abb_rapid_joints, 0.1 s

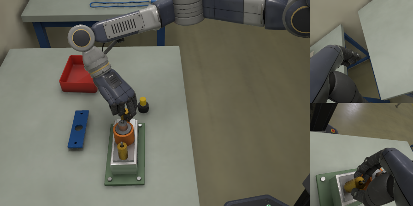R joints 34 79 -86 43 112 -103 -118, 524 -246 118, 0 0 -100, -64 77 0, 16, tips 15 30 124, 24 62 126, 6 61 125, -10 40 61, -21 40 55. L joints 69 61 -48 123 59 -107 26, 413 302 276, 0 0 -100, -100 0 0, 96, tips 15 12 123, 21 -106 124, 4 -106 125, -13 -107 122, -28 -104 102. Torso joints 612. Base. Camera 540 358 760, -12 -69 -71, -98 18 -1
T_ROB_R: MoveAbsJ [34.0,78.8,-86.2,43.1,111.8,-102.8,-118.4], vmax, fine, tool0;
T_ROB_R: g_MoveTo 16.2;
T_ROB_R: Set_thumb [15.3,30.2,124.5];
T_ROB_R: Set_index [23.9,61.6,125.6];
T_ROB_R: Set_middle [5.9,61.2,124.6];
T_ROB_R: Set_ring [-9.8,39.9,60.5];
T_ROB_R: Set_little [-21.3,40.0,55.0];
T_ROB_L: MoveAbsJ [69.2,61.1,-47.9,123.0,59.1,-107.1,25.6], vmax, fine, tool0;
T_ROB_L: g_MoveTo 96.0;
T_ROB_L: Set_thumb [15.0,12.0,123.1];
T_ROB_L: Set_index [21.1,-105.7,124.2];
T_ROB_L: Set_middle [4.0,-106.2,125.3];
T_ROB_L: Set_ring [-12.5,-106.9,121.5];
T_ROB_L: Set_little [-28.2,-104.4,102.2];
Set_torso [612.0];
Set_base [0.0,0.0,0.0];

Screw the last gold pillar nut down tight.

T_ROB_R: MoveAbsJ [41.0,77.3,-85.4,51.2,113.3,-94.0,-103.1], vmax, fine, tool0;
T_ROB_R: g_MoveTo 1.0;
T_ROB_R: Set_thumb [17.3,59.2,113.4];
T_ROB_R: Set_index [21.9,47.7,120.5];
T_ROB_R: Set_middle [5.7,49.3,119.4];
T_ROB_R: Set_ring [-9.8,39.9,58.4];
T_ROB_R: Set_little [-21.3,41.0,53.0];
T_ROB_L: MoveAbsJ [69.3,61.0,-48.0,123.1,59.0,-107.0,25.5], vmax, fine, tool0;
Set_torso [612.8];
Set_base [0.2,0.0,0.0];
